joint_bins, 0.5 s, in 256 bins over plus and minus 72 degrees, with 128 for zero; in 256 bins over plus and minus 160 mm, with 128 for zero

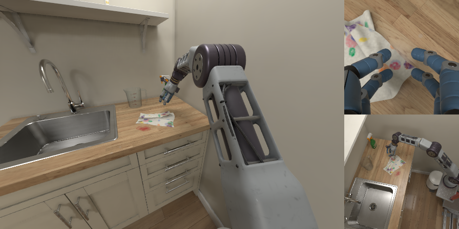R joints 5 42 59 26 66 24, 1069 35 1007, 27 38 -88, 80 -60 -1, 29, tips 18 -23 146, 18 23 147, -18 23 147, -18 -23 146. Torso joints 294. Base. Head -14 28. Camera 333 167 1294, 86 -22 -47, -25 -97 0

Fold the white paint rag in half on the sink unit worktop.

129 129 127 128 128 127 60 128 128 128 128 128 128 128 128 128 128 128 128 128 128 128 128 128 128
